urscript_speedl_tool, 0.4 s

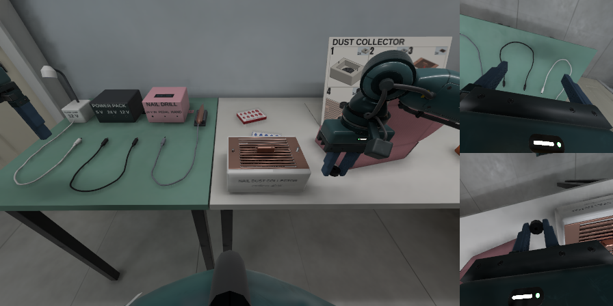R 237 310 287, 0 100 0, -100 0 0, 26. L -433 217 302, 0 100 0, -100 0 0, 110. Base. Head 0 42. Camera 393, 0 67 74, 100 0 0

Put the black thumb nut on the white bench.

speedl(in_tool([0.007, -0.010, 0.083, 0.00, 0.00, 0.00]), a=5) # right
rq_move(217) # right
speedl(in_tool([0.000, 0.000, 0.000, 0.00, 0.00, 0.00]), a=5) # left
rq_move(0) # left
set_base([0.000, 0.000, 0.000])
set_head([0.00, 0.00])
